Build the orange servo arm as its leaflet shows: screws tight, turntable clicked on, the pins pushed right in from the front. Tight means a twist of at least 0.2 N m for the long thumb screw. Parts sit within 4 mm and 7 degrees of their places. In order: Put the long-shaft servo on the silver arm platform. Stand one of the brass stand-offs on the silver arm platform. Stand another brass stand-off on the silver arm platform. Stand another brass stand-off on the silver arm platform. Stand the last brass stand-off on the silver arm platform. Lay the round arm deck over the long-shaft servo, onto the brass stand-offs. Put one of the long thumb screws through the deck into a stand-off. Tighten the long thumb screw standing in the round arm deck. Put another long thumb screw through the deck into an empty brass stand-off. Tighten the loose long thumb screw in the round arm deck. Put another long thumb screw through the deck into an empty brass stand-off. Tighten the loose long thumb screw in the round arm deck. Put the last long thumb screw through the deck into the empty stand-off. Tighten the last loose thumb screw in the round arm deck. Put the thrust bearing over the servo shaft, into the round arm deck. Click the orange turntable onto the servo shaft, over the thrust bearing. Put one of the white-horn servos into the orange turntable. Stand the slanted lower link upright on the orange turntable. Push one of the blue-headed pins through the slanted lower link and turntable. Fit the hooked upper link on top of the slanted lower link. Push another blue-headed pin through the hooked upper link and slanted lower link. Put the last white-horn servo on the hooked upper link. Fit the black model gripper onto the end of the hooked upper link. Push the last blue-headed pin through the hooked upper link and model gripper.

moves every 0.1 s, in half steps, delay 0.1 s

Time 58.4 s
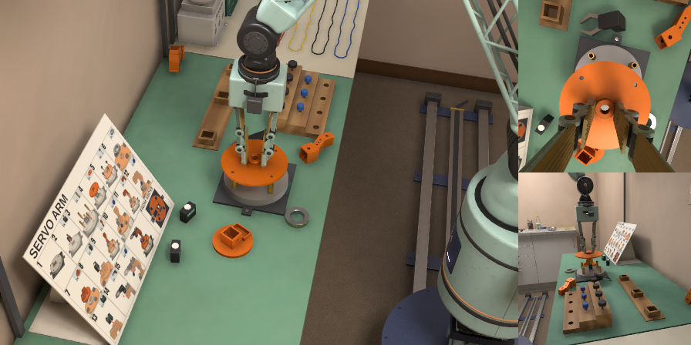C545 R507798570500600497599500483033e577619556

R503516528506506499500
R501512510
R500506500
hold
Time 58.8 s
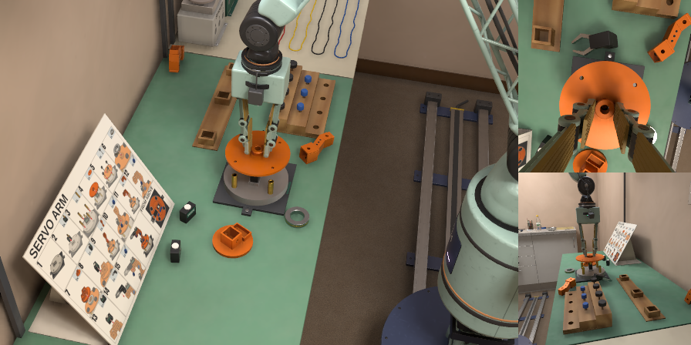C545 R508801575500600499598500479033e575621558

hold
hold
R498502499
R499506497
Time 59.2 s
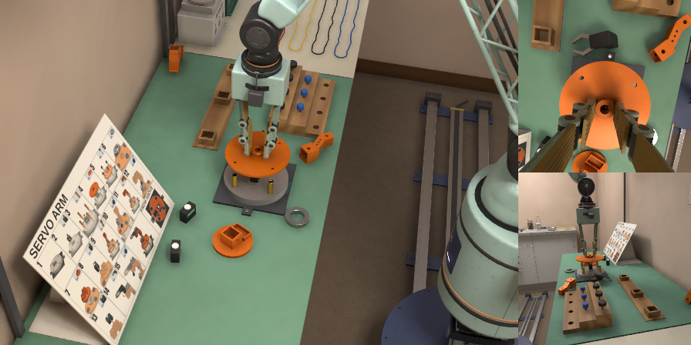C545 R508801575500600500598500479033e575621558

R498508496
R499510497
R499514497
R501518498
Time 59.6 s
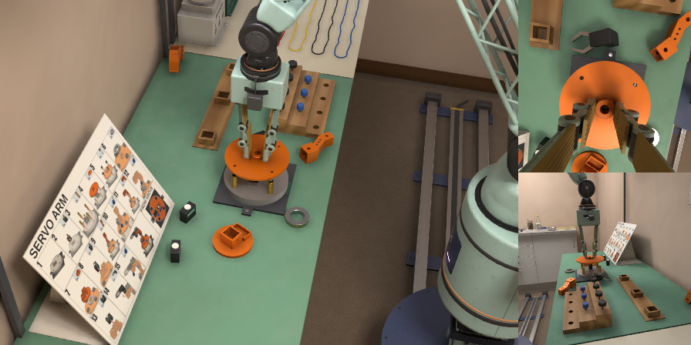C545 R508804574500600500598499479033e573622558

R499520497
R499524497
R501522498
R500514500
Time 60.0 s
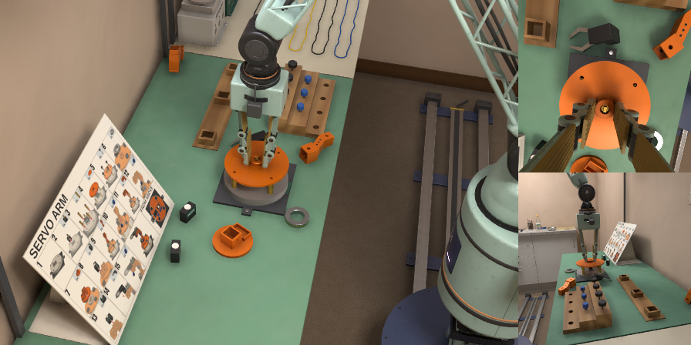C545 R508809574500600500598499479033e569625559

hold
hold
R501504498499500502514
R500504500499500502510
